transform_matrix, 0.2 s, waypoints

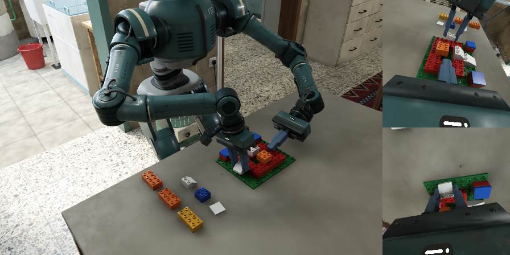R 507 -176 39, 17 12 -98, -98 2 -17, 30. L 516 -42 40, -1 -91 -41, -100 2 -1, 0. Base. Camera 952 -687 626, -66 50 -56, 63 78 -4
right matrix: -0.001 -0.985 0.173 0.507 -0.993 0.022 0.116 -0.176 -0.118 -0.172 -0.978 0.039; gripper: 0.030
left matrix: -0.014 -1.000 -0.012 0.516 -0.409 0.016 -0.912 -0.042 0.912 -0.008 -0.409 0.040; gripper: 0.000
base: 0.000 0.000 0.000

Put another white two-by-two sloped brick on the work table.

right matrix: -0.001 -0.985 0.171 0.508 -0.993 0.021 0.116 -0.175 -0.118 -0.170 -0.978 0.039; gripper: 0.000
left matrix: -0.009 -1.000 -0.009 0.515 -0.425 0.012 -0.905 -0.041 0.905 -0.004 -0.425 0.031
